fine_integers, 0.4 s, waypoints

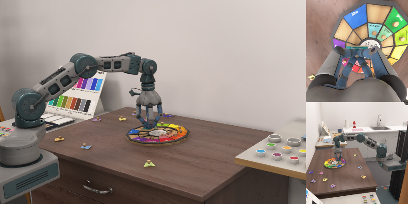R 663 -128 919, 0 -1 -100, 70 -72 0, 7, tips 0 -14 157, 13 0 156, 0 12 156, -13 0 156. Base. Camera -853 -1314 1508, 77 59 -25, 60 -80 -5
66297,-12800,91883,29050,11821,-80,703,0,-1358,15652,1315,0,15605,0,1245,15640,-1322,0,15596,0,0,0

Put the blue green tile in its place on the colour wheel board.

71110,-4356,91536,29482,10891,-2,0,0,-554,15274,8,0,14876,0,-73,14892,-42,0,14887,4,0,1
